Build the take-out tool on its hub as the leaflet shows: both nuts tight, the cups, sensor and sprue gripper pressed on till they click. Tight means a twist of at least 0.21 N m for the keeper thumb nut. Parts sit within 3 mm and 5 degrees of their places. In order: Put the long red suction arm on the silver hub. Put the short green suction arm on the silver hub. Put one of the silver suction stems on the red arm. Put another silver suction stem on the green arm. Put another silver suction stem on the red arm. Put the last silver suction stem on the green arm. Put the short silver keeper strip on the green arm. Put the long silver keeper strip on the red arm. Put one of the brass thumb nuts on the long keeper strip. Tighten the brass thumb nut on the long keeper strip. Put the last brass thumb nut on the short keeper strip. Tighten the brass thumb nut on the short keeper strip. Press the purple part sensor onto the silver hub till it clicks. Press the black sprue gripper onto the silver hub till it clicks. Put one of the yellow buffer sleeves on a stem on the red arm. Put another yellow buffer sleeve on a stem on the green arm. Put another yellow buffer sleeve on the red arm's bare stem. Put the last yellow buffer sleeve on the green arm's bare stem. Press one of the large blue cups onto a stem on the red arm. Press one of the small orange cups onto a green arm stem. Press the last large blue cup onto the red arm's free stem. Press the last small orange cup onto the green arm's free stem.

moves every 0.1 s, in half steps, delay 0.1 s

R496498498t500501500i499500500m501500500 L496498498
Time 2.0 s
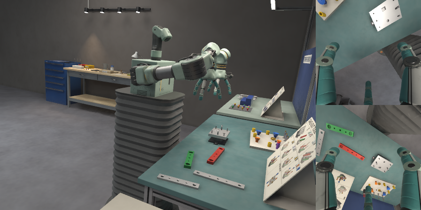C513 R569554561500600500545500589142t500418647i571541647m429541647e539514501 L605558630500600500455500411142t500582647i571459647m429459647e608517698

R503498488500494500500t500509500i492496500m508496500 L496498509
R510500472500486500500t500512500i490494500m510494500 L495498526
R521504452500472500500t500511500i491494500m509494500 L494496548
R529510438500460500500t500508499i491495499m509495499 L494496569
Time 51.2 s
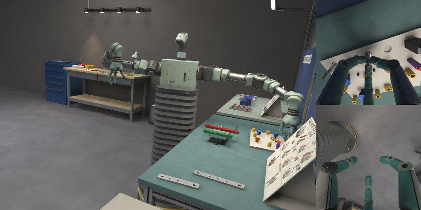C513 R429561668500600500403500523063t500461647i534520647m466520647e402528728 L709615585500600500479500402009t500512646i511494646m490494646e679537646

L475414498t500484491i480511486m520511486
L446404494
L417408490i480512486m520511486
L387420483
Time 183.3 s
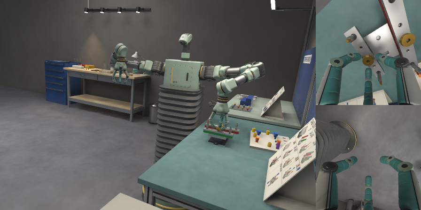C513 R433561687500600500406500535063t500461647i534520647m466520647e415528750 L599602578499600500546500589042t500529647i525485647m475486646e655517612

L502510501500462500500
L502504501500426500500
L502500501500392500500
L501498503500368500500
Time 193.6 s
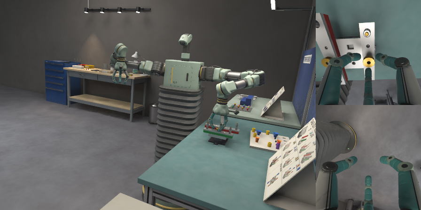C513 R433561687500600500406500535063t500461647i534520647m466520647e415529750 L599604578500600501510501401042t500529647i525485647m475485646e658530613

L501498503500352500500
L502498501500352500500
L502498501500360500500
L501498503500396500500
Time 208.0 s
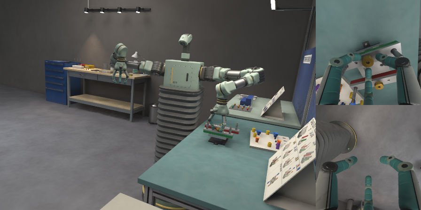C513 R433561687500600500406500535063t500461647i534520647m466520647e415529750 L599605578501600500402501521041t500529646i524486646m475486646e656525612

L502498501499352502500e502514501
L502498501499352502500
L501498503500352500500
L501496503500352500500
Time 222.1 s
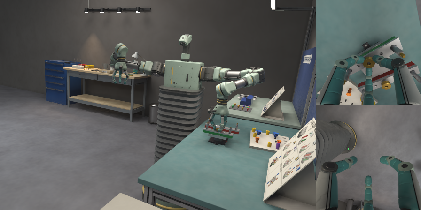C513 R433561687500600500406500535063t500461647i534520647m466520647e415529749 L599605577500600500413500549023t500520646i514489646m481491646e656526612

Lt500502500i502499500m498500500
Lt500503500i503499500m498499500
Lt500504499i503499499m497498499
L502496501t500506500i508498500m496496500
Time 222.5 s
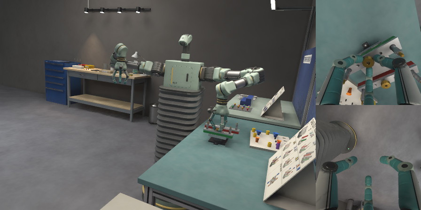C513 R433561687500600500406500535063t500461647i534520647m466520647e415529749 L598605577500600500413500549030t500523646i518487646m478490646e656525612

Li508498500
Lt500503501i506499501
Li502500500m499498500
L501494503
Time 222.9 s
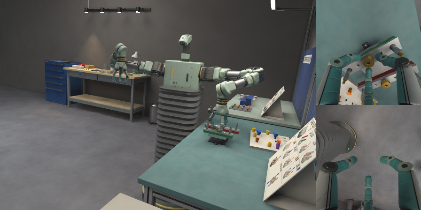C513 R433561687500600500406500535063t500461647i534520647m466520647e415529749 L598605577500600500413500549041t500528646i525485647m475487646e656525612

L501478503
L504458502
L518438499500496500500
L537426496500492500500
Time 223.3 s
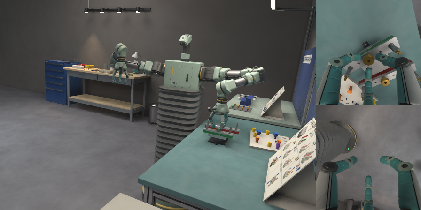C513 R433561687500600500406500535063t500461647i534520647m466520647e415529749 L599601577500600500413500549042t500529646i525485646m475486646e657524612

L574434491500484500500
L608450484500480500500
L635472480500476500500
L647486479500474500500
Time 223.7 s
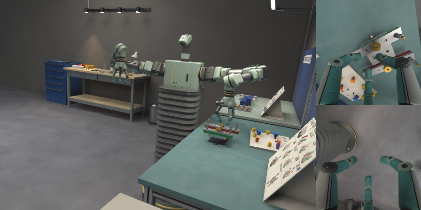C513 R433561687500600500406500535063t500461647i534520647m466520647e415529749 L609592575500600499410500543042t500529646i525485646m475486646e663521618

L652494477500472500500
L652496477500472500500
L652498477500472500500
L651498479501472498500
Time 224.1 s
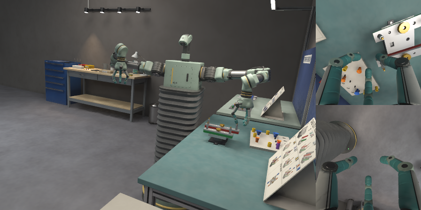C513 R434561687500600500406500535063t500461647i534520647m466520647e415529749 L632591572499600500404500529042t500529646i525485646m475486646e673524627

L651498479501472498500
L651498479499474497500
L651504479500474500500
L649510478498474499500
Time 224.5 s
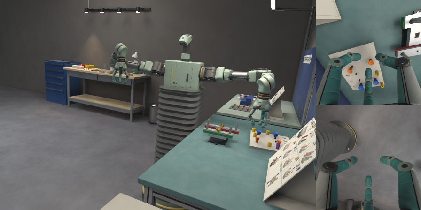C513 R434561687500600500406500535063t500461647i534520647m466520647e415529749 L656591568500600500401500515042t500529646i525485646m475486646e678528634

L641524481501474498500
L630536483499474497500
L600550487499478497500
L569560493499484497500
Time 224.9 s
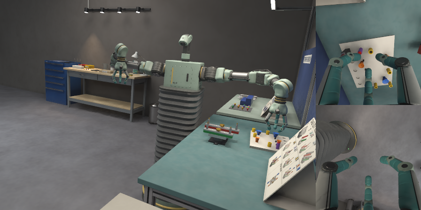C513 R434561687500600500406500535063t500461647i534520647m466520647e415529749 L677595564500600500400500501042t500529646i525485646m475486646e679530635

L537556496498490499500
L517546501
L505528502
hold
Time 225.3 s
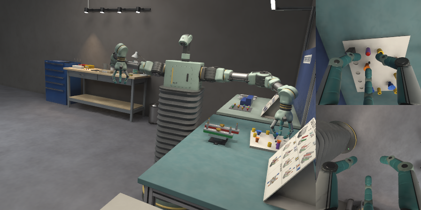C513 R434561687500600500406500535063t500461647i534520647m466520647e415529749 L684604563500600500400500495042t500529646i525485646m475486646e678532633

hold
L499498502500500500500
hold
hold
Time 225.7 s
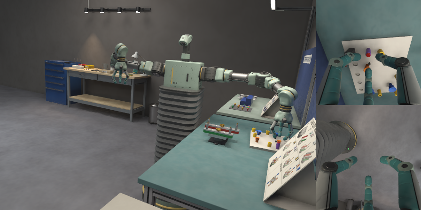C513 R434561687500600500406500535063t500461647i534520647m466520647e415529749 L684606563500600500400500495042t500529646i525485646m475486646e678533633

hold
L499510502t500498500i499501500m502501500
L499524502t500497499i496503499m504502499
L499538502t500499500i499501500m502501500
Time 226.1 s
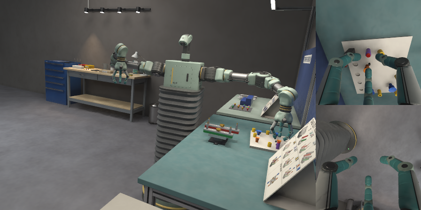C513 R434561687500600500406500535063t500461647i534520647m466520647e415529749 L684606563500600500400500495040t500528646i524486646m475486646e678533632

L499544502t500497499i496502499m504502499
L499540502t500501501i501499501m499499501
L499532502m499499501
L499520502
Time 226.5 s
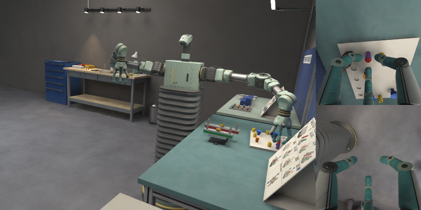C513 R434561687500600500406500535063t500461647i534520647m466520647e415529749 L684613563500600500400500495036t500526646i522487646m478487646e677535631

Li501500500
hold
hold
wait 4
L498494504
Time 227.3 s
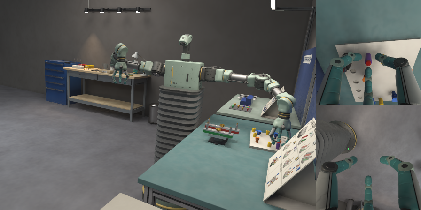C513 R434561687500600500406500535063t500461647i534520647m466520647e415529749 L684615563500600500400500495038t500527647i523487647m477486647e676536630

hold
hold
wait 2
L499498502t500491500i493504500m507504500
L499500502t500487500i490506500m510506500
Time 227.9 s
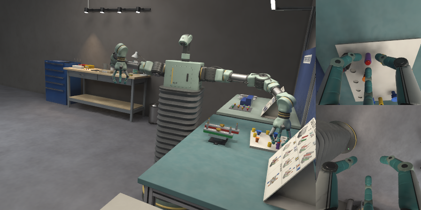C513 R434561687500600500406500535063t500461647i534520647m466520647e415529749 L684615563500600500400500495038t500527647i523487647m477486647e676535631

Lt500488500i489506500m511506500
L501500503t500496498i495503498m505503498
L501500503t500489495i486508493m514508493
L501498503t500491496i489506494m511506494
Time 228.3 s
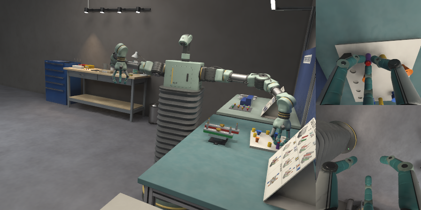C513 R434561687500600500406500535063t500461647i534520647m466520647e415529749 L684615563500600500400500495016t500515646i514492646m486492646e676536630

L499482502t500489495i487507493m513507493
L498462504t500488494i485509491m515509491
L491436505500498500500i486509492m515509492
L480418511500496500500t500491496i489507494m511507494
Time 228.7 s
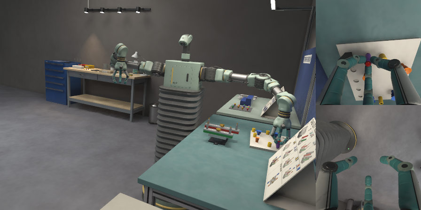C513 R434561687500600500406500535063t500461647i534520647m466520647e415529749 L684613563500600500400500495013t500513646i513493646m487493646e677535631

L453412519500492500500t500492496
L426414529500490500500m511506494
L399428537501490498500t500491496
L383442543501490498500t500490495i487507493m513507493
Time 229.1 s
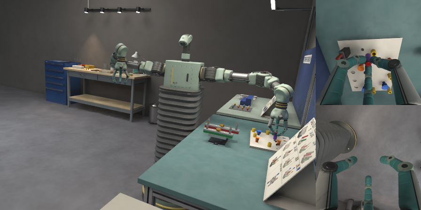C513 R434561687500600500406500535063t500461647i534520647m466520647e415529749 L676601566500600500400500491013t500514646i513493646m487493646e680532635

L371458546500490500500t500489494i486508492m514508492
L367472549500488500500t500488494
L365482550500488500500t500490495i487507493m513508493e492488492
L365488550500488500500t500491496i489507494m511507494
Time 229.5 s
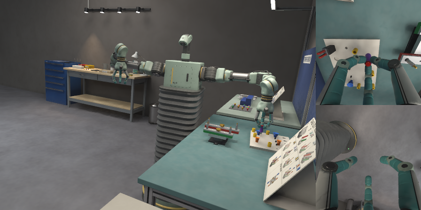C513 R434561687500600500406500535063t500461647i534520647m466520647e415529749 L657594572501600500401500486013t500513646i513493646m487493646e682532638

L365492550499490502500t500490495i487508493m513508493
L365494550501490503500t500492497i490506495m510506495
L364496552501488503500t500492496m511506494
L364498552502488501500t500490495i488507493m512507493
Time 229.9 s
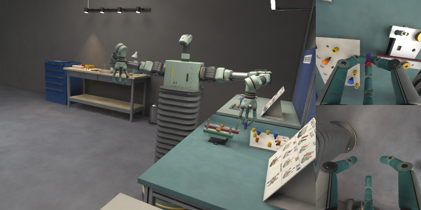C513 R434561687500600500406500535063t500461647i534520647m466520647e415529749 L636593579501600499402501480013t500514646i513493646m487493646e680530636

L365498550502488501500t500492496i491506495m509506495e453480442
L365498550499490502500e443478436
L370498548499490502500t500493497e440476437
L380502546499490502500
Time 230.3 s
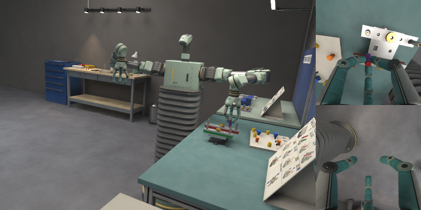C513 R433561687500600500406500535063t500461647i534520647m466520647e415529749 L617593586501600500403501475013t500514646i513493646m487493646e673527627

L403514538
L426524529501494503500i491505496
L455528518501496503500m509505496
L478528510i492505496
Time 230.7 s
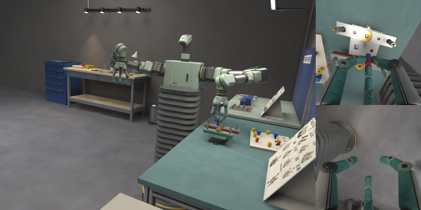C513 R433561687500600500406500535063t500461647i534520647m466520647e415529749 L600596592501600500405501470013t500514646i513493646m487493646e664525619

L494520504
L499512502t500493497m508505496
hold
Li493505496
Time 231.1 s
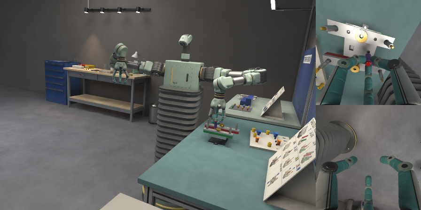C513 R433561687500600500406500535063t500461647i534520647m466520647e415529749 L598599593500600500405500469013t500514646i513493646m487493646e662526617

Lt500494497
Lm507504496
hold
hold
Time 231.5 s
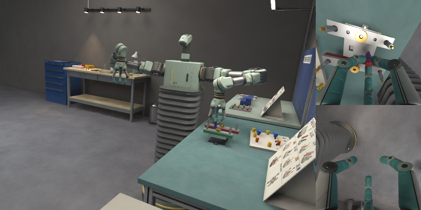C513 R433561687500600500406500535063t500461647i534520647m466520647e415529749 L598599593500600500405500469014t500514646i513493646m487493646e662527617

hold
hold
L504500502t500493497i492505496m508505496
hold
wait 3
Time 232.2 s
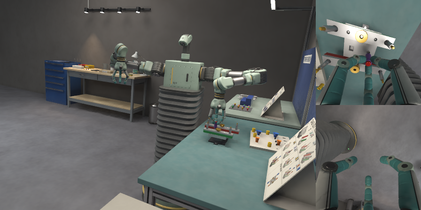C513 R433561687500600500406500535063t500461647i534520647m466520647e415529749 L598600593500600500405500469013t500514646i513493646m487493646e663527617

L501500503
L502504501501500498500
L502508501503500497500
L502510501
L500512500503500497500
L500512500503500497500
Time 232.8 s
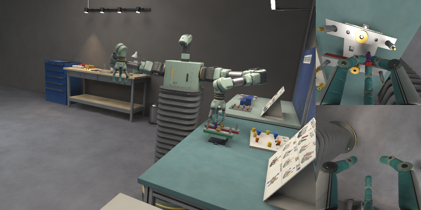C513 R433561687500600500406500535063t500461647i534520647m466520647e415529749 L598601593501600501405501469013t500514646i513493646m487493646e662527616

L502512501
L501512503
L501512503
L501512503
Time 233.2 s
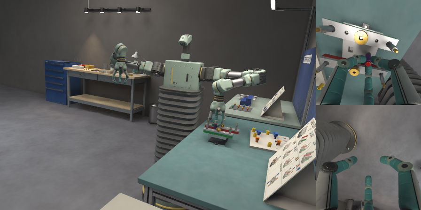C513 R433561687500600500406500535063t500461647i534520647m466520647e415529749 L598603592502600503405503469013t500514646i513493646m487493646e661528615

L501512503
L501512503
L501510503
hold
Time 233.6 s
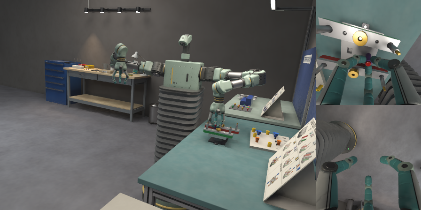C513 R433561687500600500406500535063t500461647i534520647m466520647e415529749 L598605592502600503405503469013t500514646i513493646m487493646e660529615

Lt500492496i491506495m509506495
L503506503t500491496i489507494m511507494
Lt500490495i488507493m512508493
Li488508493
hold
L503502503t500489495i487508493m513508493
L503496503
L503494503m513509492
hold
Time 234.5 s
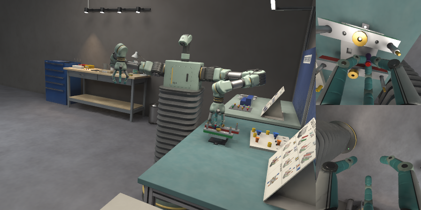C513 R433561687500600500406500535063t500461647i534520647m466520647e415529749 L598605592502600503405503469013t500514646i513493646m487493646e660529615

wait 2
Lt500494498i493504497m507504497
Lt500499500i499500500m500499500
Lt500501500i501499500m499499500
L502494501t500502499i502499499m498499499
L504480502t500503499i503498499m497498499
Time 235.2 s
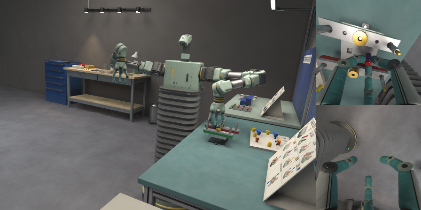C513 R433561687500600500406500535063t500461647i534520647m466520647e415529749 L598605593502600503405503469015t500515647i514493647m487492646e660529615

L506462501t500507500i506496500m494497500
L519440495498504499500t500507500m494497501
L536428487498510499500
L567430477498514499500t500502500
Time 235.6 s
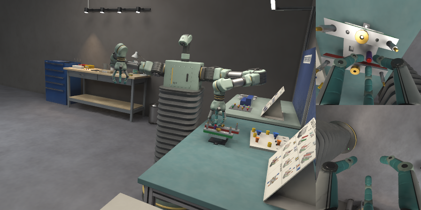C513 R433561687500600500406500535063t500461647i534520647m466520647e415529749 L599601592502600503405503470028t500522646i519489646m482490646e661527616

L595440467498518499500m499499500
L619456462500520500500
L630470457498520499500
L636482454498520499500
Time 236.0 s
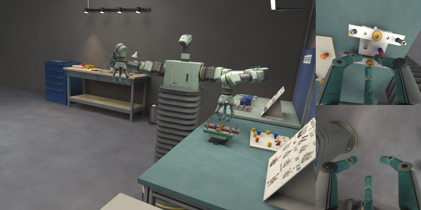C513 R433561687500600500406500535063t500461647i534520647m466520647e415529749 L610591588503600501403503478032t500524646i521488646m480488646e669524623

L638492453498520499500
L638496453498522499500
L638498453498522499500
L638498453496522498500
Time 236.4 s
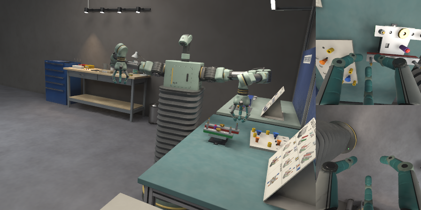C513 R434561687500600500406500535063t500461647i534520647m466520647e415529749 L631589580502600501401502488032t500524646i521488646m479488646e677527632

L637498455496522498500
L639498456496522498500e512504518
L637496455497522497500
L638496453497520497500
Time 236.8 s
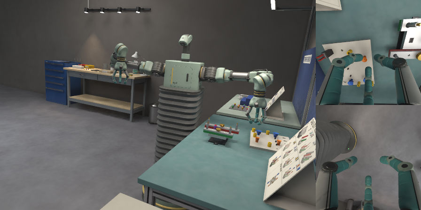C513 R434561687500600500406500535063t500461647i534520647m466520647e415529749 L652589573502600499400502500032t500524646i521488646m479488646e681529637

L637496455497520497500
L637498455498520499500
L636500454498522499500
L630506457496522498500
